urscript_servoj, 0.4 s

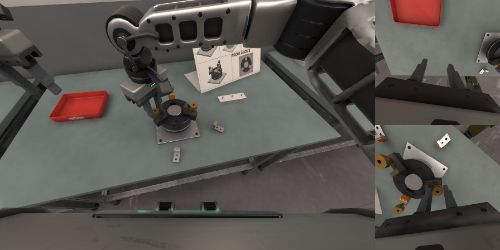R joints 100 -4 -97 84 -80 84 31, 377 103 996, 0 0 -100, -83 56 0, 28. L joints 99 77 -79 110 -81 108 -146, 371 371 1083, 0 0 -100, 0 -100 0, 50. Torso joints 430. Base. Head 0 55. Camera 112 0 1293, 57 0 -82, 0 -100 0
servoj([1.7419, -0.0654, -1.6863, 1.4742, -1.3900, 1.4604, 0.5448]) # right
rq_move(190) # right
servoj([1.7312, 1.3460, -1.3870, 1.9124, -1.4136, 1.8784, -2.5488]) # left
rq_move(139) # left
set_torso([0.430])
set_base([0.000, 0.000, 0.0000])
set_head([0.0007, 0.9614])

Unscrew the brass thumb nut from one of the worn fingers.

servoj([1.7418, -0.0681, -1.6862, 1.4712, -1.3903, 1.4605, 0.5449]) # right
rq_move(211) # right
set_base([0.000, 0.000, 0.0001])
